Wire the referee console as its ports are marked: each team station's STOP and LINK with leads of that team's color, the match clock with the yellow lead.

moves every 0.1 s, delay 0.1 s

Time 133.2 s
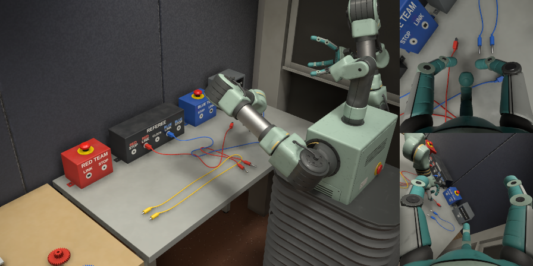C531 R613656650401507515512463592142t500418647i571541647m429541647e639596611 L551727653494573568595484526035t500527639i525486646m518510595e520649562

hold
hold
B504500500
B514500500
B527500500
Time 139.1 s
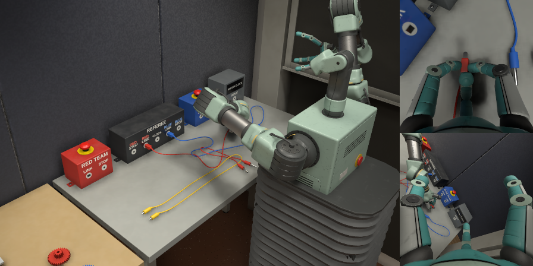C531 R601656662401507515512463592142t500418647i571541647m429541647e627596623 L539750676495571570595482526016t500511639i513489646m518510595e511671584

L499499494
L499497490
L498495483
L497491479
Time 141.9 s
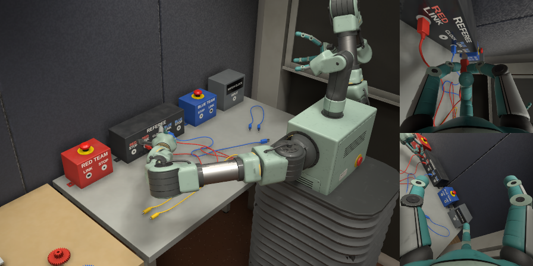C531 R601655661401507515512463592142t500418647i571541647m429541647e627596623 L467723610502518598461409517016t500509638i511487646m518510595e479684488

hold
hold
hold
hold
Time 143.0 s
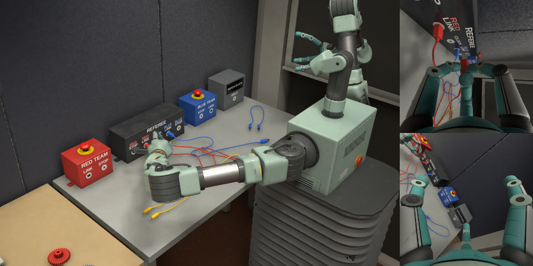C531 R601655661401507515512463592142t500418647i571541647m429541647e627596623 L465724608500516599457411515016t500509638i511487646m518510595e479685488

hold
B500502500
B500510500
B500521500
B500533500
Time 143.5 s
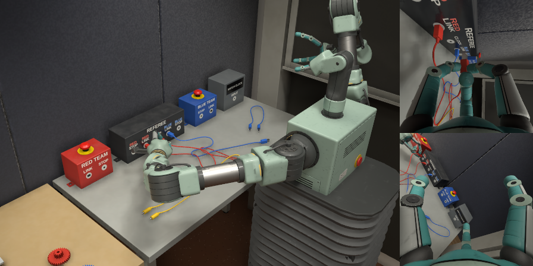C531 R599656660401507515512464592142t500418647i571541647m429541647e625596620 L463724607500517599457411515016t500509638i511487646m518510595e476685485

B500544500
B500554500
B500560500
B500564500
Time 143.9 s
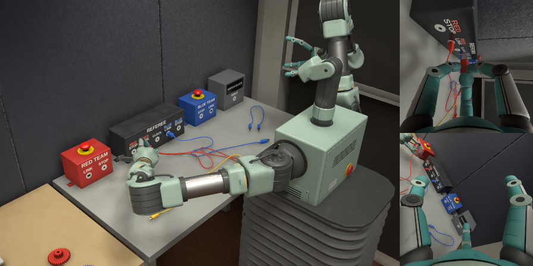C531 R584655643401507515511463592142t500418647i571541647m429541647e610596605 L448724591500516599457411515016t500509638i511487646m518510595e462685470

B500566500
B500566500
B500563500
B500558500
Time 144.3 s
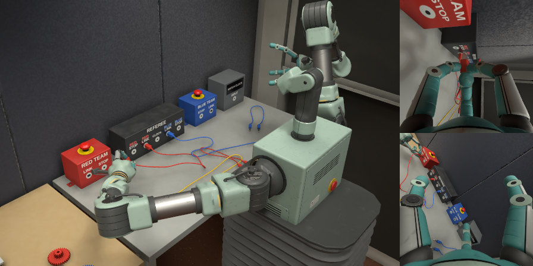C531 R566655623401507515511463592142t500418647i571541647m429541647e592596586 L430724571500516599457411515016t500509638i511487646m518510595e444685451

B500550500
L503497502 B500540500
B500529500
B500518500
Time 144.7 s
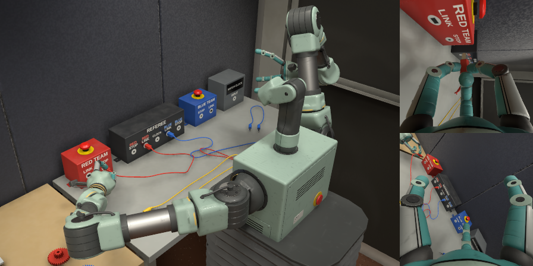C531 R554655610401507515512463592142t500418647i571541647m429541647e581596573 L418724558501516599457411515016t500509638i511487646m518510595e432685438

hold
hold
hold
hold
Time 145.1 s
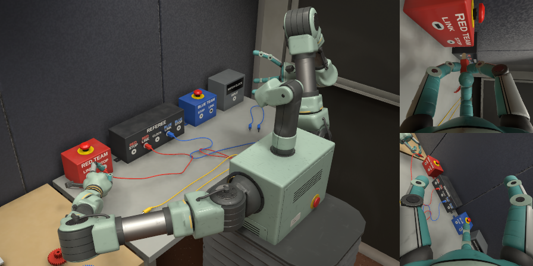C531 R554656610401507515512463592142t500418647i571541647m429541647e580596572 L418724558501516599457411515016t500509638i511487646m518510595e431685437

hold
L500499498
R501499499
hold
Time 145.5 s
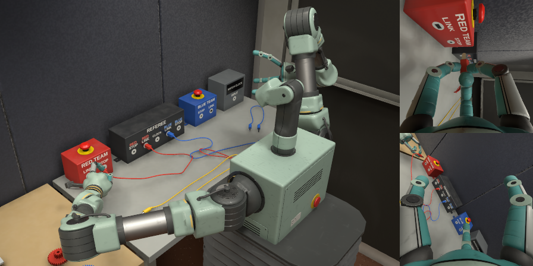C531 R553655609401507515512463592142t500418647i571541647m429541647e579596572 L417724557500516599457411515016t500509638i511487646m518510595e431685436

hold
hold
hold
L498503502500500501500
L495508505499500503500
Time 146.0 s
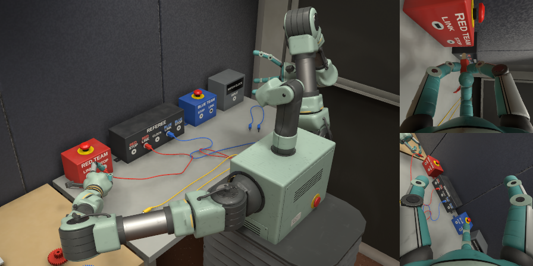C531 R553656610401507515512463592142t500418647i571541647m429541647e579596572 L417724557500516599457411515016t500509638i511487646m518510595e431685437

L489516508498500505500
L485522511497500507500
L483525512497500508500
L483526512497499508500
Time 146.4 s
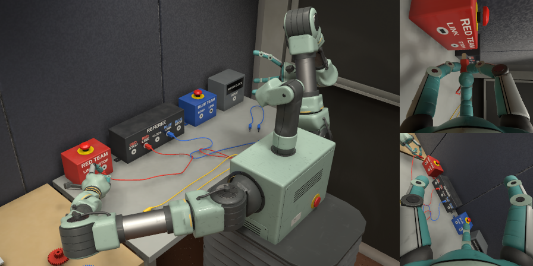C531 R553656610401507515512463592142t500418647i571541647m429541647e579596572 L414729560500518598461409517016t500509638i511487646m518510595e430687442

L484525511497499507500
L486523510498499505500
L490518508
L494513506
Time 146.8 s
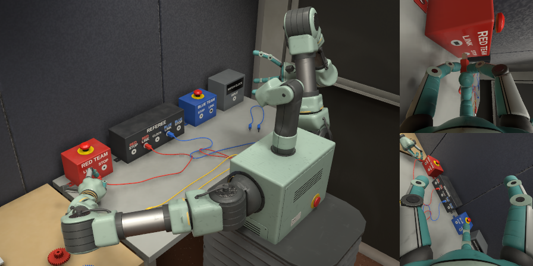C531 R553656610401507515512463592142t500418647i571541647m429541647e579596572 L409737563498521598468407519016t500509638i511487646m518510595e429690448

L497507503
hold
hold
L501499500
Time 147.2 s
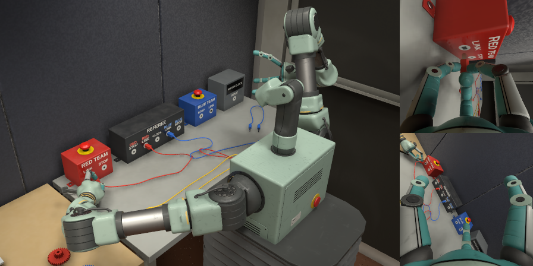C531 R553656610401507515512463592142t500418647i571541647m429541647e580596572 L407740564498521598468407519016t500509638i511487646m518510595e429691449

hold
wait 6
L499498500499500502500
L497497499
L497496499498500503500
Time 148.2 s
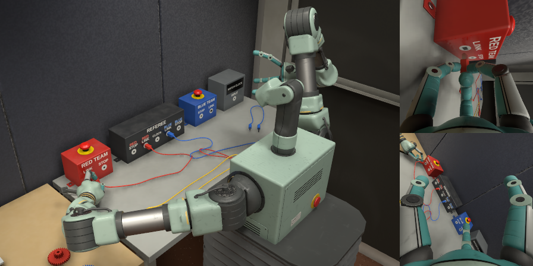C531 R553656610401507515512463592142t500418647i571541647m429541647e580596572 L407740564497522598469407520016t500509638i511487646m518510595e429691450

hold
hold
L501498500
hold
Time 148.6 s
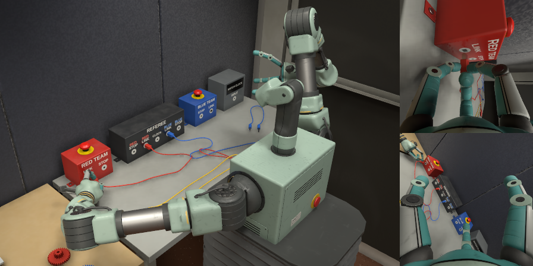C531 R553656610401507515512463592142t500418647i571541647m429541647e580596572 L406740564497523597471407521016t500509638i511487646m518510595e429690450

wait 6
L499498501501500500500e499496507
L498498503e498497511
L496498504e499496510
L496499504e499500509
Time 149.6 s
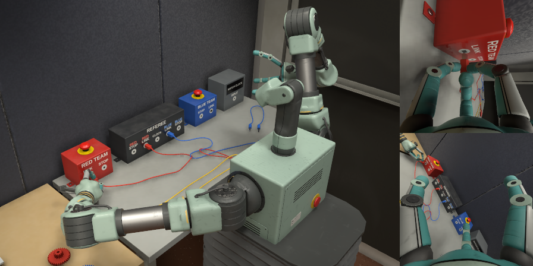C531 R553656610401507515512463592142t500418647i571541647m429541647e579596572 L405740565497522597471407520016t500509638i511487646m518510595e429689451

L496498504
L496498504
L496498505
L495498505
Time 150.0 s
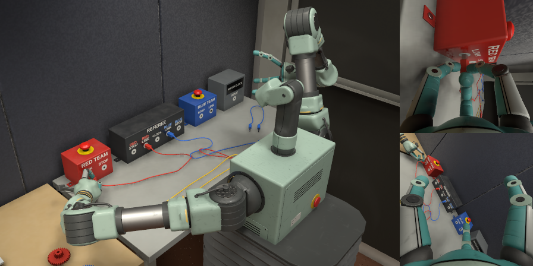C531 R553656610401507515512463592142t500418647i571541647m429541647e579596571 L404740566497522598471407520015t500509637i511486646m518510595e428689453

L495499505
L496499505
hold
hold
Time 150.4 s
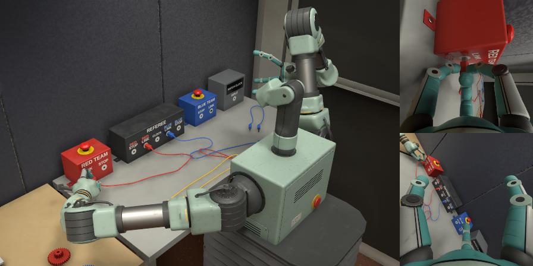C531 R553655610401507515512463592142t500418647i571541647m429541647e579596572 L403740567497522598471407520015t500508637i508485645m518510595e428689455

hold
Lt500502503
Lt500501502
hold
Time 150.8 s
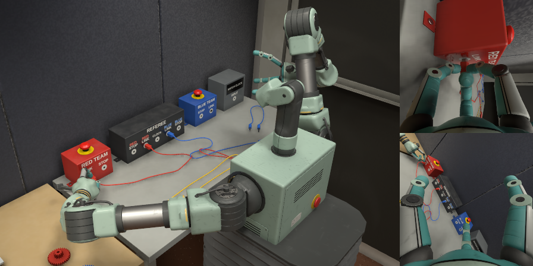C531 R553656610401507515512463592142t500418647i571541647m429541647e579596572 L402740567497522597471407520015t500511639i507487645m518510595e428689455

Lt500496497
R502499500 Lt500494495
Lt500493495
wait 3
Lt500514500i508496499
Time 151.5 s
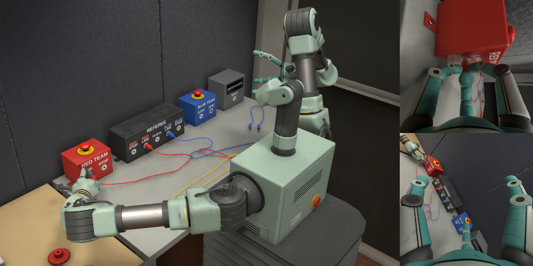C531 R553656610401507515512463592142t500418647i571541647m429541647e579596571 L402740567497522597471407520015t500512639i506487644m518510595e428689455

Lt500512500i510499499
Lt500512500i513504499
Lt500514501i514507498
Lt500510502i514497501
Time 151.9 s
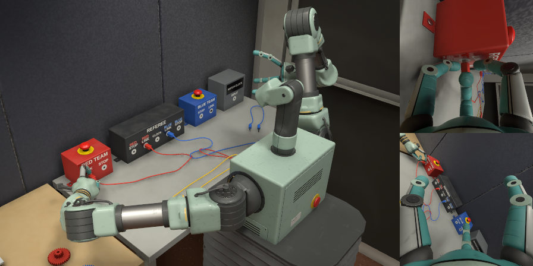C531 R553656610401507515512463592142t500418647i571541647m429541647e580596571 L402740568497522598471407520029t500526638i519490643m518510595e428689455

Lt500506502i513491503
Lt500500501i510488504
Li510487503
Li510488503
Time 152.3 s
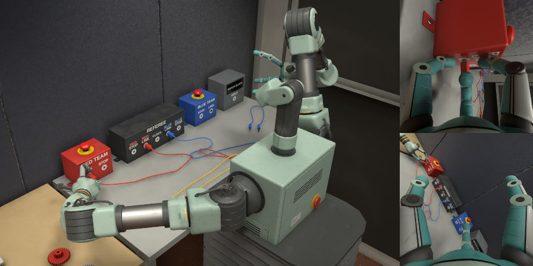C531 R553656610401507515512463592142t500418647i571541647m429541647e580596571 L402740568497522598471407520042t500532640i528480645m518510595e428689455

hold
Li507499503
Li506508503
Li504515502
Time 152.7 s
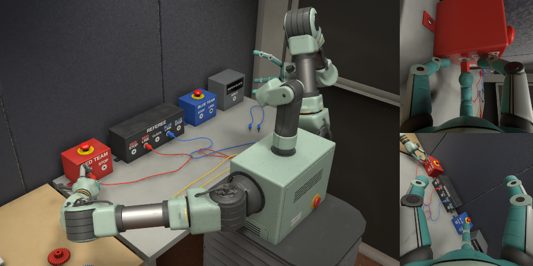C531 R553656610401507515512463592142t500418647i571541647m429541647e579596571 L402740567497522597470407520045t500531640i530474647m518510595e428689455

Lt500499500i503514501
L500496501
L500495496
L500493490
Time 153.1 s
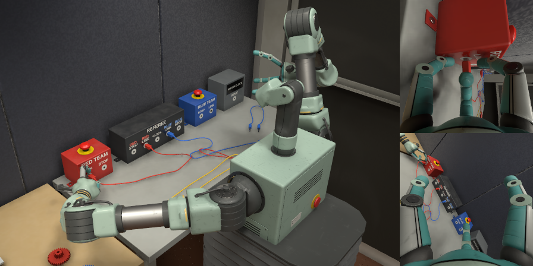C531 R553656610401507515512463592142t500418647i571541647m429541647e579596571 L403740567497523597470407521040t500530640i527483647m518510595e428689455

L500493484
L500493480i505505501
L501494478i503506500
L502494479i501505500
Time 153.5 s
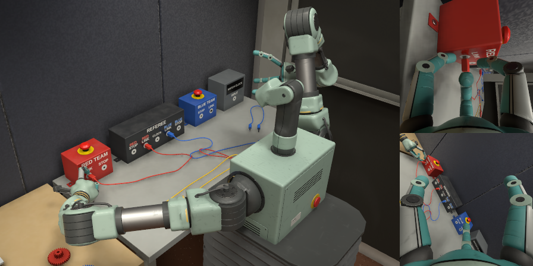C531 R553656610401507515512463592142t500418647i571541647m429541647e580596571 L402739562497522597471407520041t500530640i533490648m518510595e429688450

L502495484
hold
L502498496500501500500
hold
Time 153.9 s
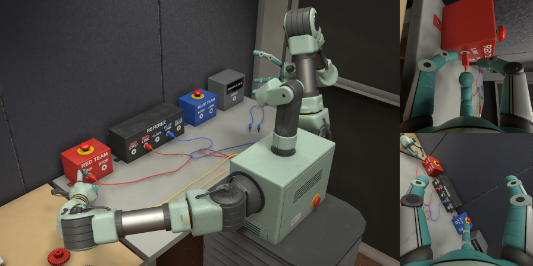C531 R553656610401507515512463592142t500418647i571541647m429541647e580596571 L402738558497522598471407520041t500530640i533493648m518510595e429687446

hold
L501498500
hold
Lt500508501i499495500m499500509
Lt500500499i497492499m495497513
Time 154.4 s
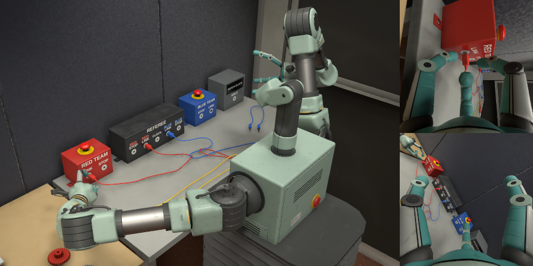C531 R553656610401507515512463592142t500418647i571541647m429541647e579596571 L402738558498522598471407520042t500532640i533492648m518510596e429687446

Lt500498499i497491499m493496515
Li498494499m492495515
Lm491495514
Lm490494514
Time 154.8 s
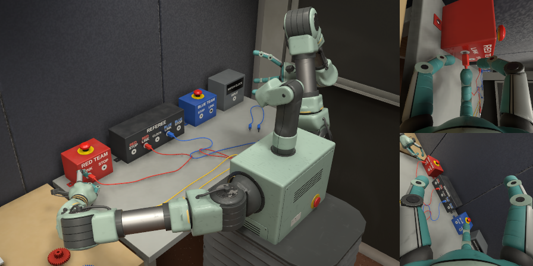C531 R553656610401507515512463592142t500418647i571541647m429541647e580596571 L402738558498522598471407520034t500530639i530484647m510506615e429687446

Lm489494513
Lm488493512
Lm487493511
Lm486492510
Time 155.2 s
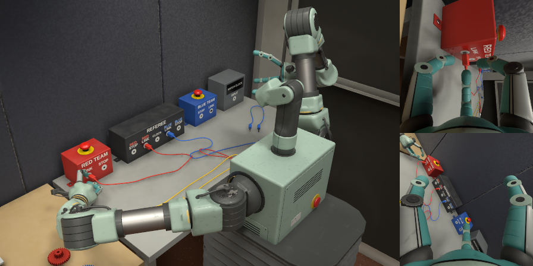C531 R553656610401507515512463592142t500418647i571541647m429541647e580596571 L402738558498522598471407520030t500530639i530483647m496498630e429687446

Lm486492510
Lm485491508
Lm488493507
Lt500503503m490494506
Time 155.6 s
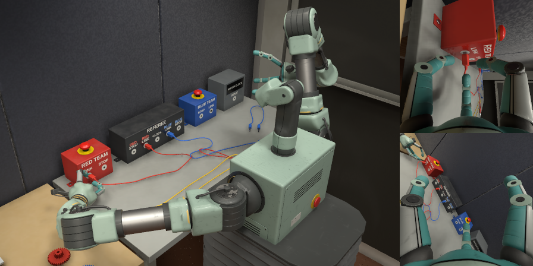C531 R553656610401507515512463592142t500418647i571541647m429541647e579596571 L402738558498522598471407520042t500529640i530483647m480488641e429687446

Lt500508506m493496505
Lt500501507i492504500m505503503
Lt500492505i490505500m506503502
Lt500482499
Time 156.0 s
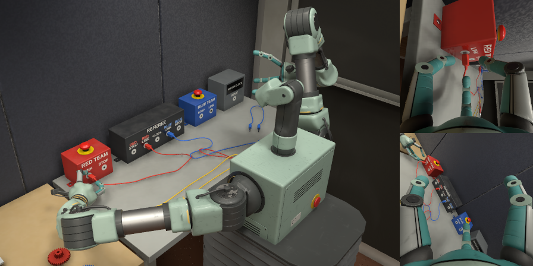C531 R553656610401507515512463592142t500418647i571541647m429541647e579596571 L402738558498522598471407520041t500532647i525486647m478487646e429687446

Lt500473489
Lt500470483
Lt500474482
Lt500480484
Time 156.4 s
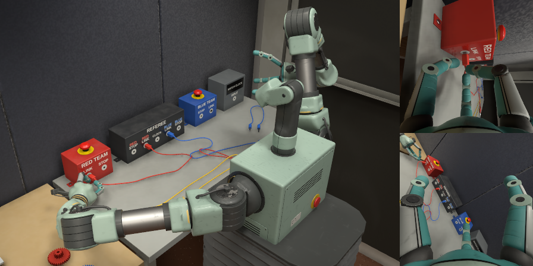C531 R553656610401507515512463592142t500418647i571541647m429541647e579596571 L402738558498522598471407520016t500498632i520488647m481488646e429687446

Lt500483486
Lt500485487
Lt500487484
Lt500490484
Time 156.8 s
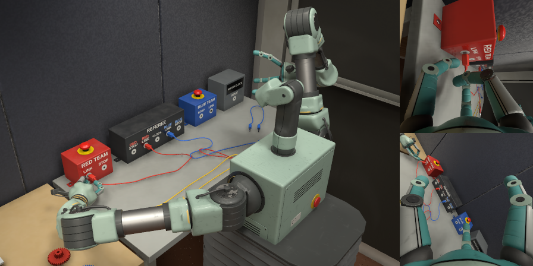C531 R553656610401507515512463592142t500418647i571541647m429541647e580596571 L402738558498522598471407520029t500478614i520488647m481488646e429687446

hold
Lt500497494
hold
hold
L502493501496497499500
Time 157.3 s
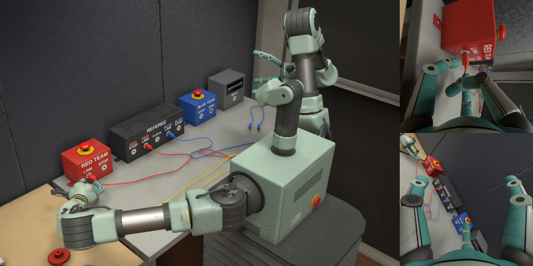C531 R553656610401507515512463592142t500418647i571541647m429541647e580596571 L402738558498522598471407520034t500472603i520488647m481488646e429687446

L504487502491493499500
L506481504485489498500
L508479505480487498500
Re497500502 L510480505477486497500e501492496
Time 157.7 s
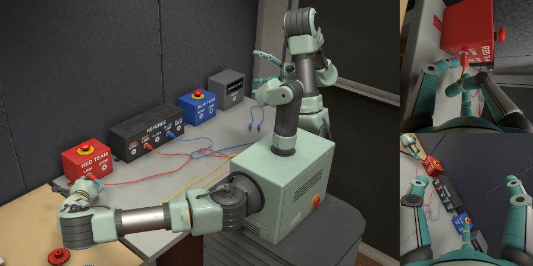C531 R553656610401507515512463592142t500418647i571541647m429541647e580596571 L403735559491531595468409527034t500471602i520488647m481488646e429683444

L511484505474484496500
L511488505471482496500
L511492506469480496500
L510492507468479497500
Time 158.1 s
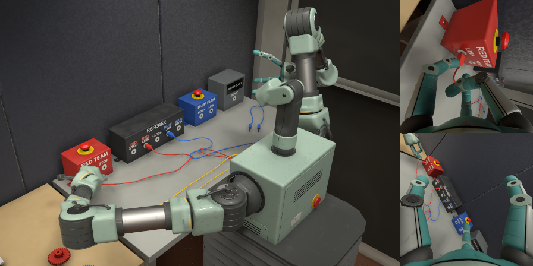C531 R553655610401507515512463592142t500418647i571541647m429541647e579596572 L405731560478555581458420543034t500471602i520488647m481488646e429680447

L509491507468479497500
L509491507468479497500
L507493507471482497500
L505499507476485498500
